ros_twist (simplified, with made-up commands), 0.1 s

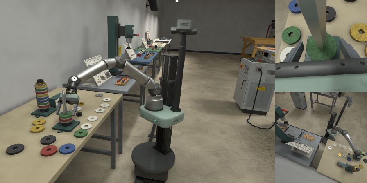R 777 -48 87, 53 50 -69, 68 -73 0, 88. Base. Camera 1170 996 601, -65 -69 -33, -74 67 3

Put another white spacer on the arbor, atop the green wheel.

twist: {linear: {x: -0.065, y: -0.067, z: 0.017}, angular: {x: 0.00, y: 0.00, z: 0.00}}
gripper: {position: 0.088}
cmd_vel: {linear: {x: 0.000, y: 0.000}, angular: {z: 0.00}}
